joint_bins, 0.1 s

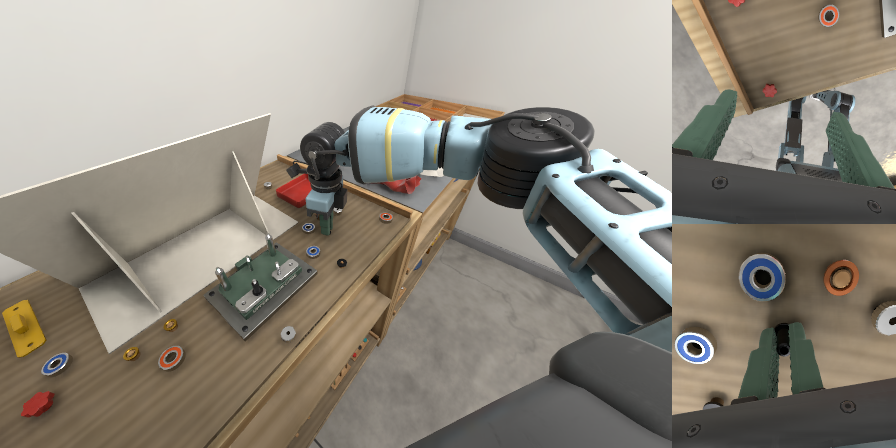R joints 128 21 -108 69 -77 79 -8, 622 -153 891, 0 0 -100, 79 -61 0, 11. L joints 147 54 -77 123 125 -109 77, 347 232 1129, 0 0 -100, 0 -100 0, 76. Torso joints 379. Base. Camera 204 -28 1288, 71 -25 -66, -33 -94 0

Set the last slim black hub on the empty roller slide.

128 128 128 128 128 128 128 1 128 128 128 128 128 128 128 84 128 128 128 128
